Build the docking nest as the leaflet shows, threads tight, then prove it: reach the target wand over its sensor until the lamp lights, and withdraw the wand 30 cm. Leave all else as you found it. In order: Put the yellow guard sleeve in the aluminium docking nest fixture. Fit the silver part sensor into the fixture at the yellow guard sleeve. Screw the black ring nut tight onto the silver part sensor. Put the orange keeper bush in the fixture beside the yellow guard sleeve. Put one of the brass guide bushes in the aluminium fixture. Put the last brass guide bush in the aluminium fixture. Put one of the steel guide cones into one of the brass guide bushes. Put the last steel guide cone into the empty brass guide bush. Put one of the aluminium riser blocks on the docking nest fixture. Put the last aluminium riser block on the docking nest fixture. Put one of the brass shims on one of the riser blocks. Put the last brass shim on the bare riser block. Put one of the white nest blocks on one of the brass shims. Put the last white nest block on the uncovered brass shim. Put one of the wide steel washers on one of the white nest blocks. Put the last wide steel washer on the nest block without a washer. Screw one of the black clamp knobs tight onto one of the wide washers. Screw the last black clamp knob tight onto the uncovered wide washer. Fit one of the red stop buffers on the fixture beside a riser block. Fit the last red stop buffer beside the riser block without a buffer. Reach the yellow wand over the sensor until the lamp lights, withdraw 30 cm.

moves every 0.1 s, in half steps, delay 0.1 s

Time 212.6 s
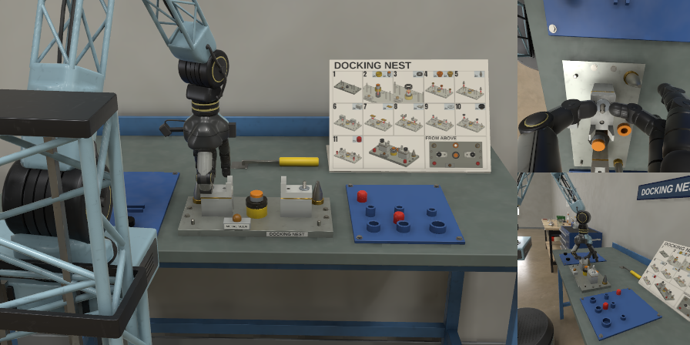C524 R475670615500600500505500600017t500478658i530595676m500518661r470594676e438510553

Rr500512494
Ri500514491r500515491
Ri500511493r500512492
R500494500i500509494
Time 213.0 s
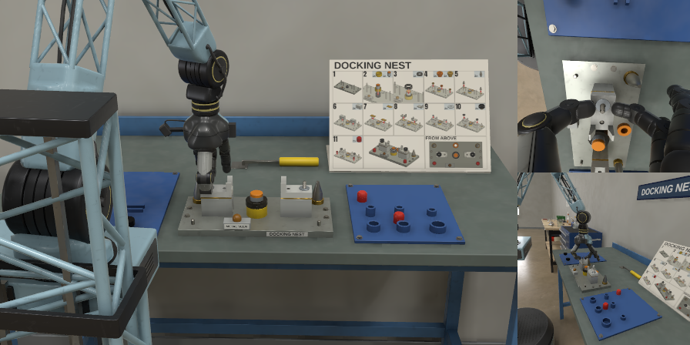C524 R475670615500600500505500600023t500475658i530609669m500522661r470608669e438510553

R500478500
R500460500i500504497r500504497
R500452500t500501500i500506496r500506496
R500460500i500506495r500506495
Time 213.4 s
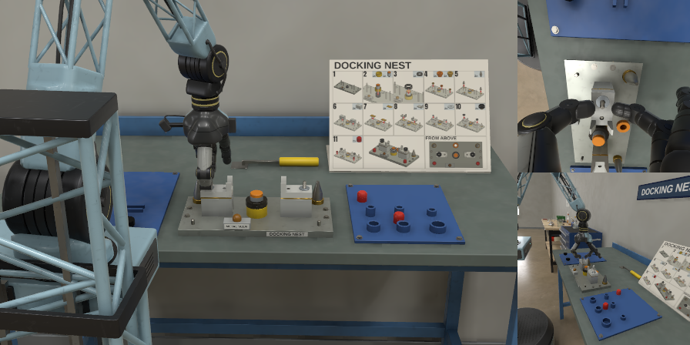C524 R475666615500600500505500600024t500475658i530618663m500522661r470617663e437509550

R500476500r500504496
Ri500502498r500503498
Ri500505496
hold
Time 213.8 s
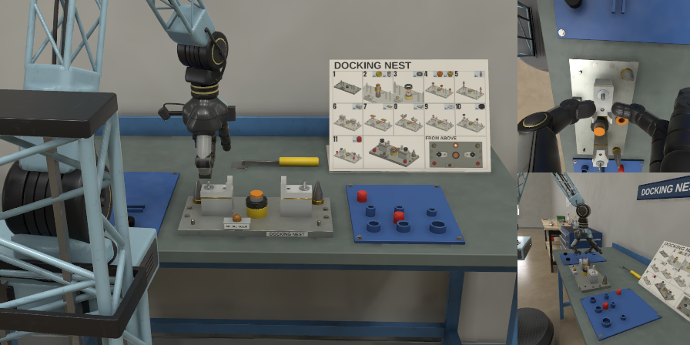C524 R475661615500600500505500600023t500476658i530621661m500522661r470624657e436507546

hold
Rt500495506m500505505
Rt500477517m500524516
Rt500455520m500549519
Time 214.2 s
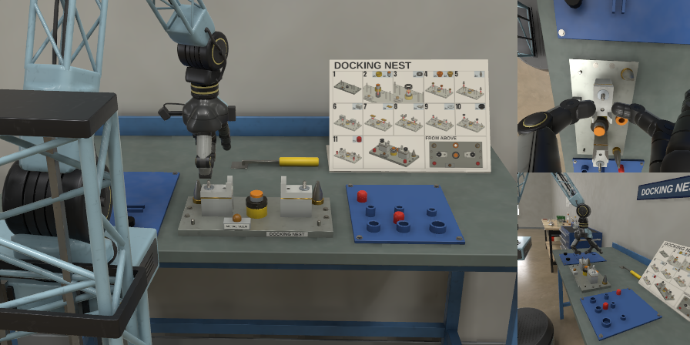C524 R475661615500600500505500600024t500475659i530625656m500523661r470625657e436507546

Rt500443513i500499501m500558512
Rt500451503m500541503
Rm500525497
Rt500485497
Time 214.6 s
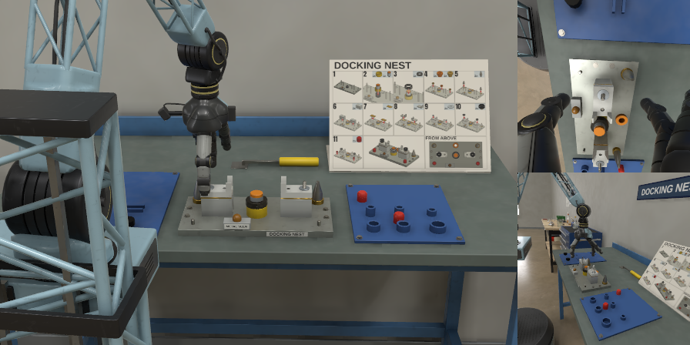C524 R475661615500600500505500600134t500422679i530625657m500580680r470625657e436507546

Rt500494498
Rt500499499m500499500
R483504498500494500500t500504500m500495500
R461506495500488500500t500507500m500491500
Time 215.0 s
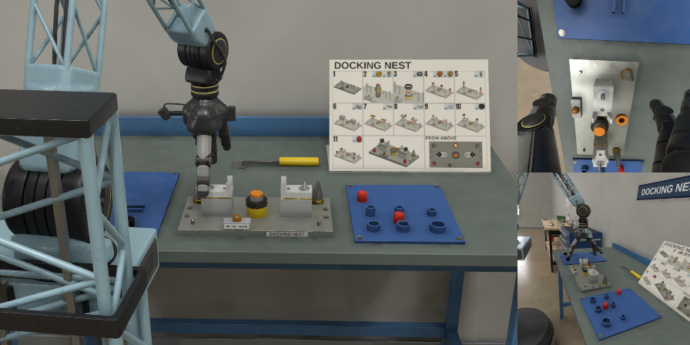C524 R475661615500600500505500600152t500409676i530625657m500590678r470625657e436507546

R429512490500478500500t500509500m500490500
R404516484500472500500t500510499m500490499
R387520482500466500500t500509499m500490499
R383518484500466500500t500508500m500489500
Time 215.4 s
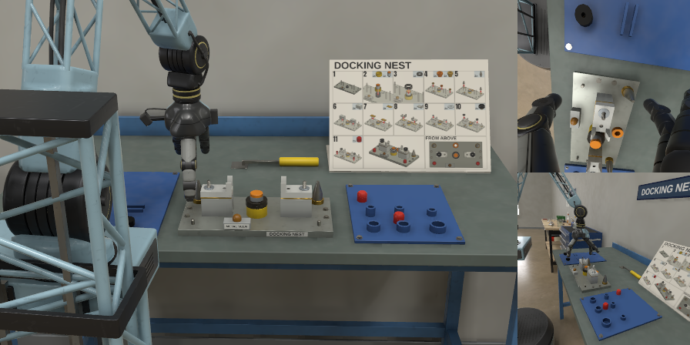C524 R459663612500600500489500599133t500420676i530625657m500576678r470625657e431505543

R383518484500464500500t500507500m500489500
R384518483499466501500t500507500m500489501
R383520481499464501500t500507499m500489500
R381520483499466501500t500507499m500488500
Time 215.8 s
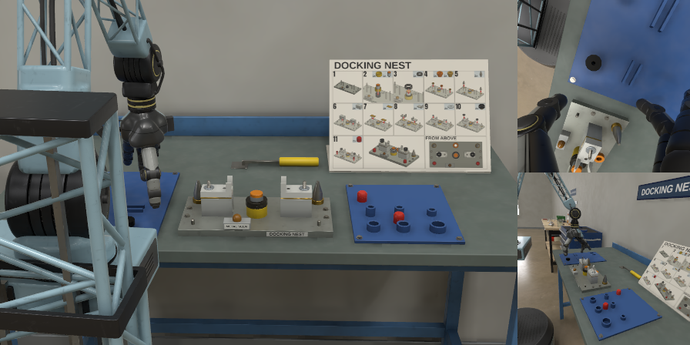C524 R436667609501600500465501594112t500428676i530625657m500563678r470624657e425505542

R381520483501464501500t500508500m500489500
R383520481500466503500t500509500m500489500
R384520483500466503500t500509500m500489500
R389518484499466501500t500509500m500488500
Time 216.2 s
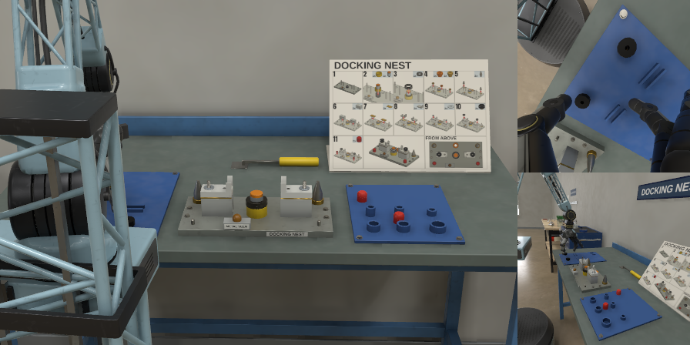C524 R415671606501600500445500584093t500435676i530624657m500552678r470624657e420505543

R406514488500472500500t500509500m500488500
R430510489500480503500t500510500m500489500
R461506495500488503500t500509500m500495500
R486504498t500510500m500496500
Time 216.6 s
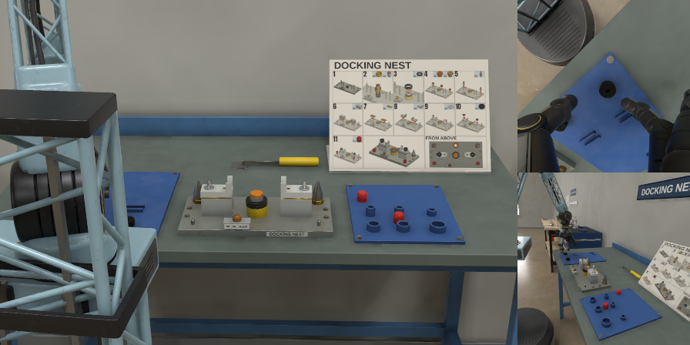C524 R396674603501600500430501571070t500445676i530625657m500538678r470625657e414507545

Rt500510500
Rt500512500
Rt500501500m500498500
Rt500504499i500499501m500492498r500498502
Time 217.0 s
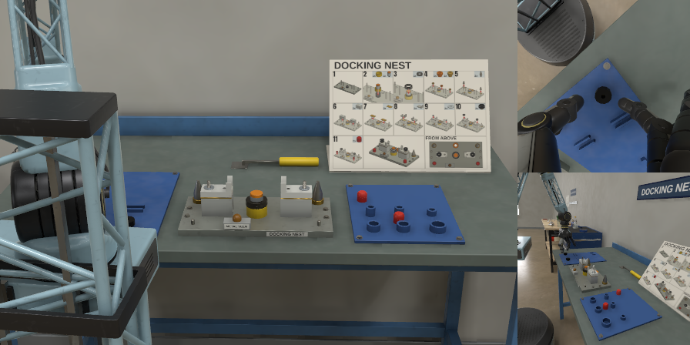C524 R394674603501600500428500570055t500456676i530624657m500534678r470624657e413507546

Rt500502500i500500499m500500499r500500499
Rt500505500m500499500r500500499
Rt500505500i500501499m500502501r500501499
Rt500505500
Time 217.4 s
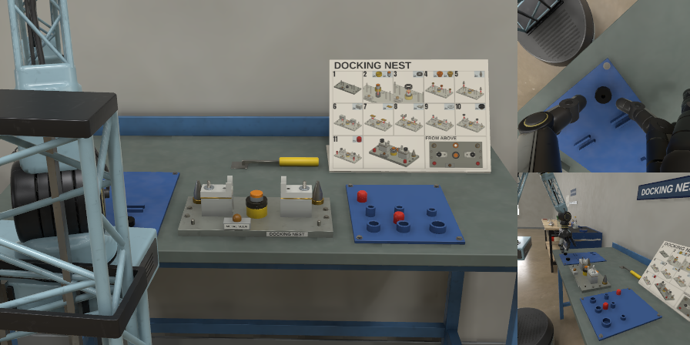C524 R394674603500600500428500570049t500460676i530623658m500532677r470623658e413507546

Rt500501500
Rt500504499i500497502m500493498r500498502
Rt500502500i500499500m500499500r500500501
R500506500t500504499i500499501m500496499r500499501
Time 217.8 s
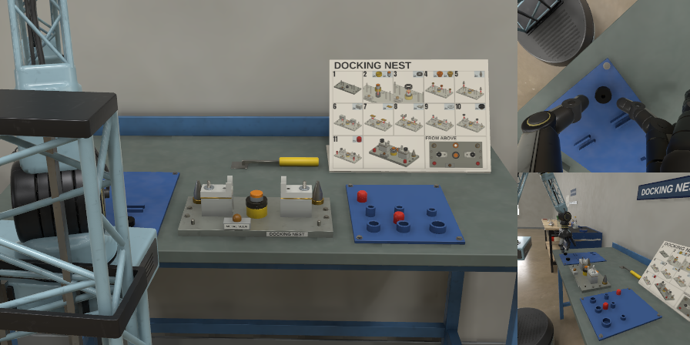C524 R394674603500600500428500570045t500463676i530624657m500531678r470625657e413507546

R500522500t500501500i500502499m500503501r500501499
R500534500m500503501
R500538500
R501530499r500503497
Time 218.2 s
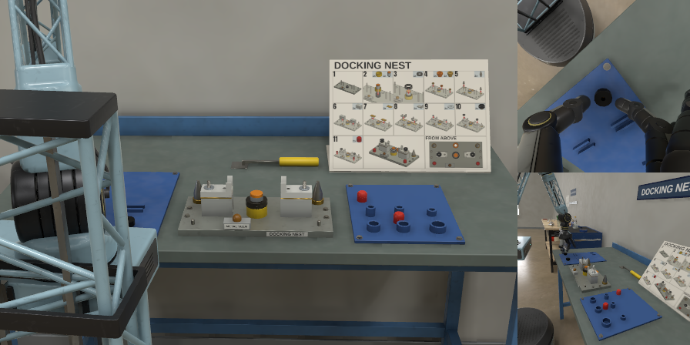C524 R394678603500600500428500570041t500466675i530625657m500530678r470623659e412508550

R501518499
hold
hold
Rt500502501m500497500r500502498
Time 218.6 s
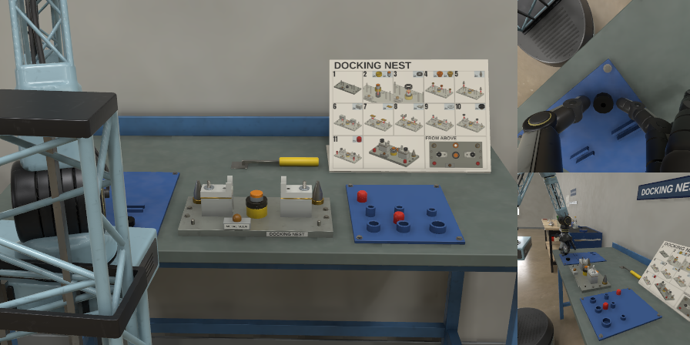C524 R394682603500600500428500570043t500465675i530625657m500532678r470622659e411510554

Rt500505501m500493500
Rt500509500m500490500
Rt500511500m500495500r500503497
Rt500506500m500494500
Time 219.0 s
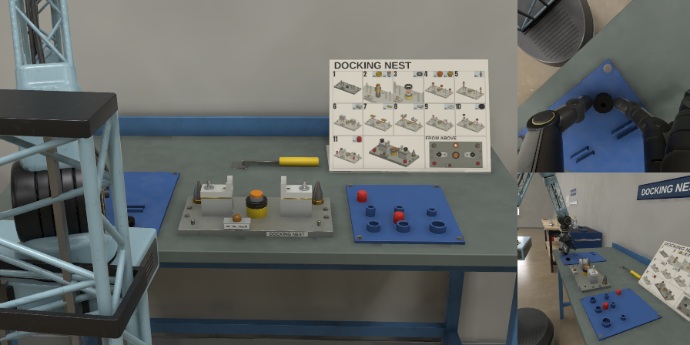C524 R394682603500600500428500570031t500471676i530625657m500525678r470621660e411510554

Rt500501499m500495498
Rt500505497i500497502m500486495r500501499
Rt500510496i500493506m500479492r500497502
Rt500513495i500492507m500479492r500493505
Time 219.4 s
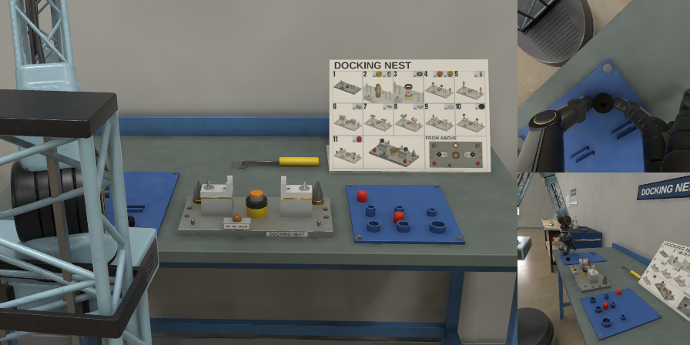C524 R394682603500600500428500570028t500472676i530623659m500523678r470620661e411510554

Rt500514496i500492506r500493506
Ri500492506r500495503
Ri500492506r500498501
Rt500513496i500492505r500497502
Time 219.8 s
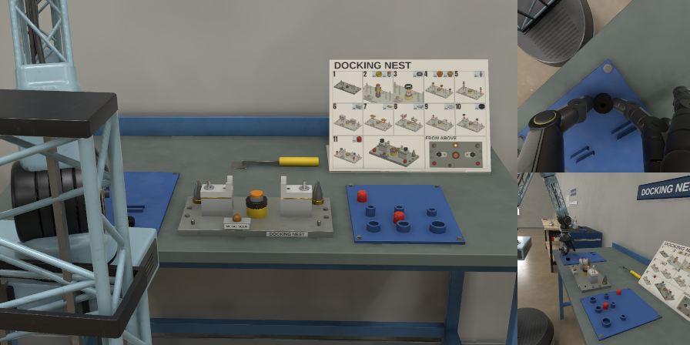C524 R394682603500600500428500570027t500473676i530613667m500523678r470609669e411510554

Ri500492505r500493504
R503486500
R507470501500496500500i500494503r500496502
R530456505501484501500i500494503r500496502
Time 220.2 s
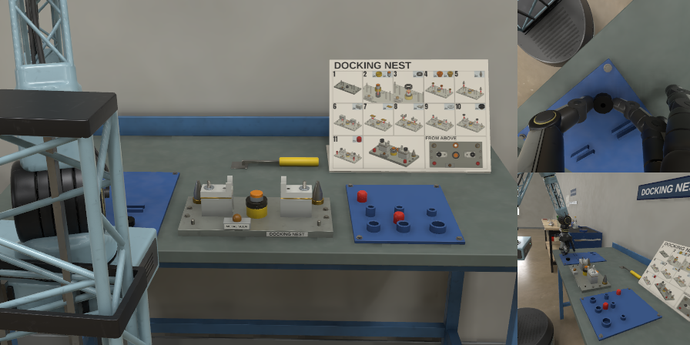C524 R394681603500600500428500570027t500473676i530605672m500523678r470603673e412510553

R560452508500470500500r500496502
R586454512500458500500i500495503
R596460513500450500500i500495502r500496502
R603466514499446499500
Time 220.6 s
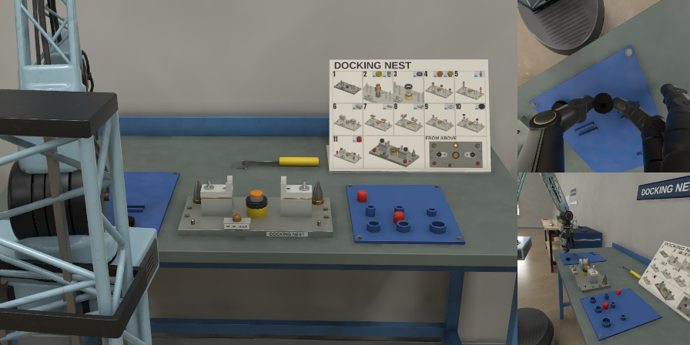C524 R407671604500600501414500551027t500473676i530599675m500523678r470599675e420506544

R606468516499446499500
R609470516499444499500
R610472515500444500500
R610474515500444500500
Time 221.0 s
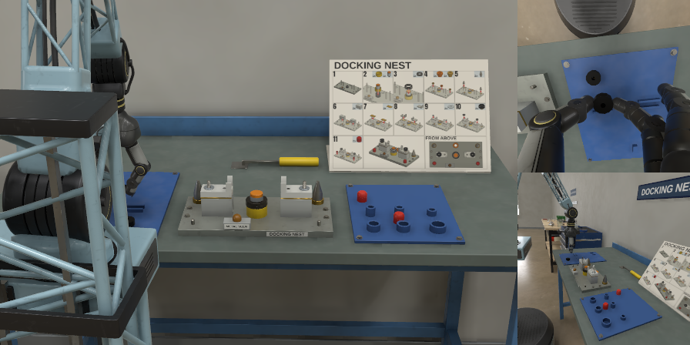C524 R428665608500600500401500515027t500473676i530595676m500523678r470597676e429504539

R610476515500444497500
R609478516500442497500e527502497
R610480515500442497500e528502501
R607480515500444500500e531504504
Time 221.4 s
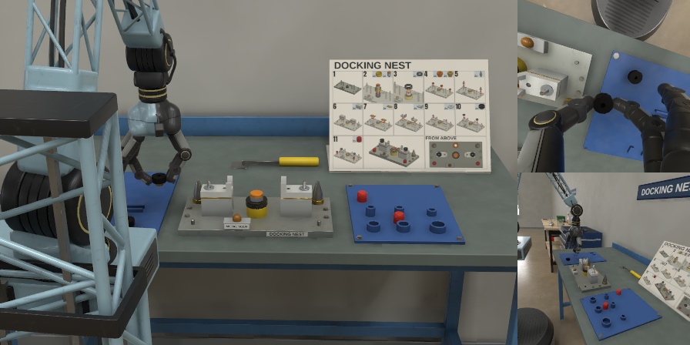C524 R450660611500600500403500475027t500473676i530595676m500523678r470597676e436504536

R601484515501448499500
R586488512501456499500
R570492509500462497500
R550500507500474497500
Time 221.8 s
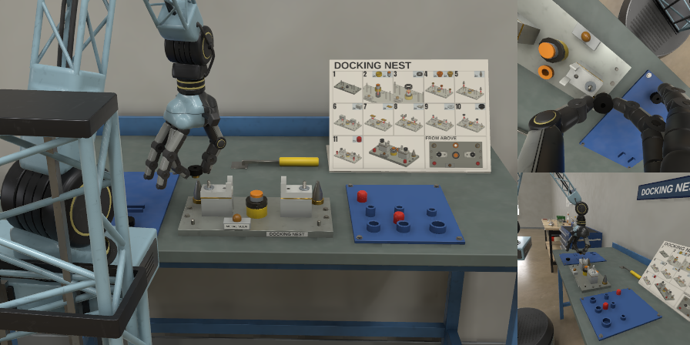C524 R469657613499600500417499444027t500473676i530595676m500523678r470597676e443505537

R529512504500486497500
R511512502501494499500
hold
hold
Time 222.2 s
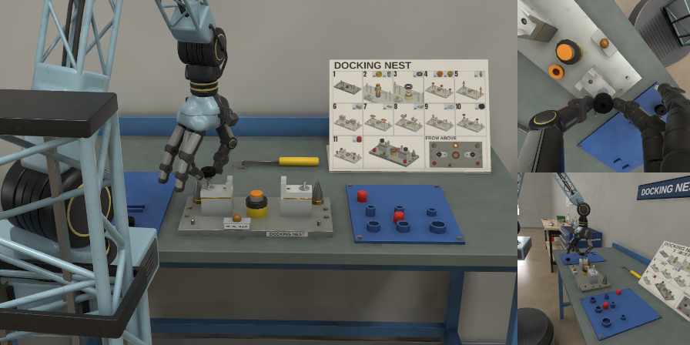C524 R474659614500600500423500436027t500473676i530595676m500523678r470597676e446506539

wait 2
R500500500
R499502501
R499504501500502500500
R499508501
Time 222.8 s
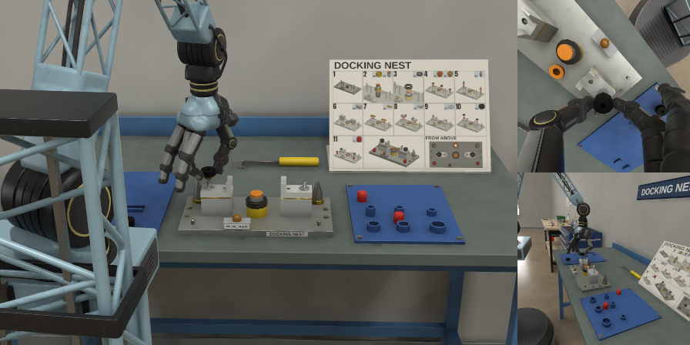C524 R474659614500600500423501436027t500473676i530595676m500523678r470597676e446506539

R500510500
R500510500
R500510500
R500510500
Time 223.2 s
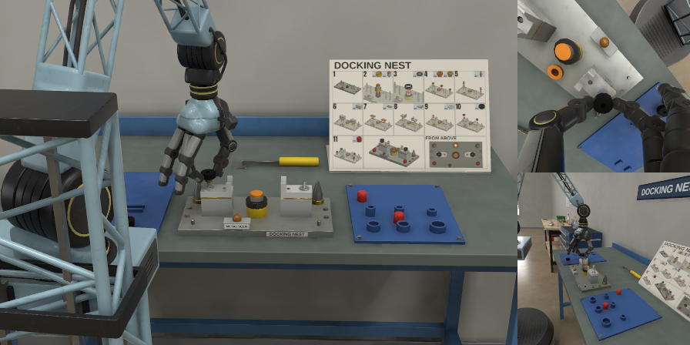C524 R474661614500600500423500436027t500473676i530595676m500523678r470597676e447507541

R500510500
R500510500
hold
R500504500
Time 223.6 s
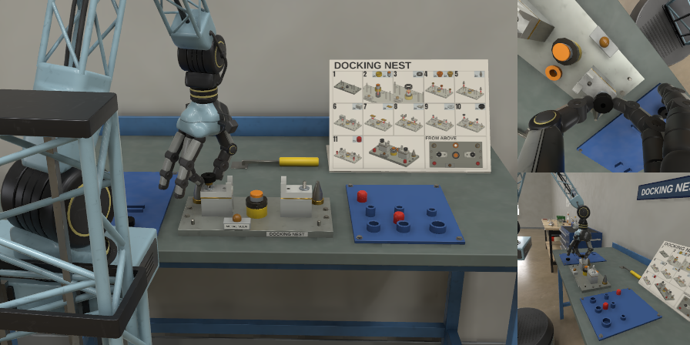C524 R474663614500600500423500436027t500473676i530595676m500523678r470597676e448507542

hold
hold
R499500501500538500500
R499500501500576500500
